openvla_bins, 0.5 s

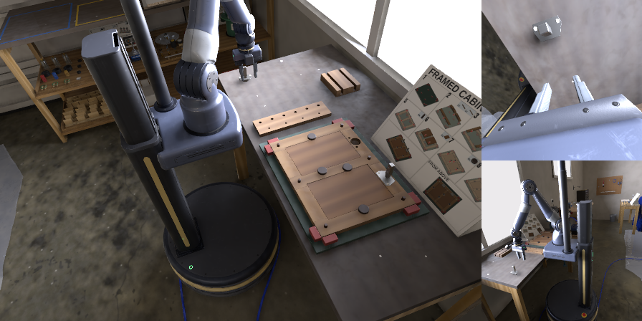R 35 -362 1356, 10 67 74, 97 -23 7, 46. Base. Camera 846, -10 -67 -74

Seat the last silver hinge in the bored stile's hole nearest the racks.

116 93 188 129 129 129 106 128 128 128
